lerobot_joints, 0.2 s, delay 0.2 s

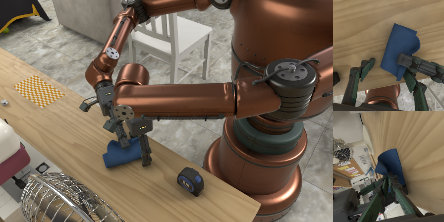R joints 19 71 -17 110 124 -36 30, 620 -265 787, 45 82 -36, -18 -31 -93, 4. L joints 100 1 -77 40 -91 84 -150, 600 -219 768, 0 0 -100, -47 -88 0, 85. Torso joints 257. Camera 971 173 1466, -56 -43 -71, -61 80 -1
{"right_j1.pos": 18.5, "right_j2.pos": 71.0, "right_j3.pos": -17.1, "right_j4.pos": 110.1, "right_j5.pos": 123.6, "right_j6.pos": -36.4, "right_j7.pos": 29.8, "right_grip.pos": 3, "left_j1.pos": 99.8, "left_j2.pos": 0.9, "left_j3.pos": -76.7, "left_j4.pos": 39.6, "left_j5.pos": -90.5, "left_j6.pos": 84.2, "left_j7.pos": -149.6, "left_grip.pos": 62, "t1.pos": 257.4}

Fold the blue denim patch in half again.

{"right_j1.pos": 21.2, "right_j2.pos": 69.0, "right_j3.pos": -17.0, "right_j4.pos": 106.6, "right_j5.pos": 124.8, "right_j6.pos": -41.8, "right_j7.pos": 27.4, "right_grip.pos": 0, "left_j1.pos": 99.8, "left_j2.pos": 0.4, "left_j3.pos": -77.2, "left_j4.pos": 38.6, "left_j5.pos": -90.9, "left_j6.pos": 84.4, "left_j7.pos": -149.7, "left_grip.pos": 61, "t1.pos": 257.1}
